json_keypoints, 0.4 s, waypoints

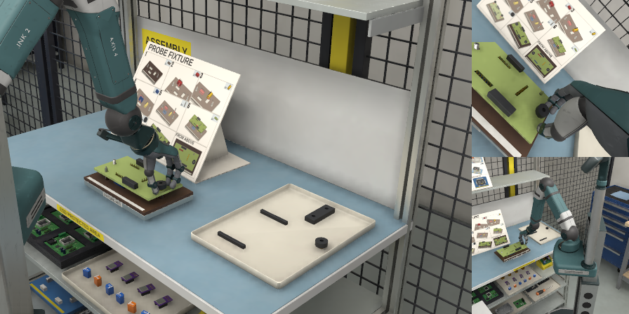R 410 -288 915, 0 0 -100, 75 -66 0, 31, tips 16 25 124, 24 73 126, 6 70 125. Base. Camera -907 -446 1608, 91 -1 -42, 0 -100 1
{"arm": {"points": [410.4, -287.3, 1034.9, 391.1, -271.0, 914.8, 429.8, -304.6, 915.0], "thumb": [15.6, 24.9, 124.0], "index": [24.3, 72.5, 125.6], "middle": [6.2, 69.9, 125.3]}, "base": [0.0, 0.0, 0.000]}

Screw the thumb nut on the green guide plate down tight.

{"arm": {"points": [422.7, -300.1, 1035.0, 404.1, -284.4, 915.0, 441.1, -317.1, 915.1], "thumb": [14.8, 24.3, 124.0], "index": [23.4, 69.2, 125.7], "middle": [6.3, 69.2, 125.5]}}
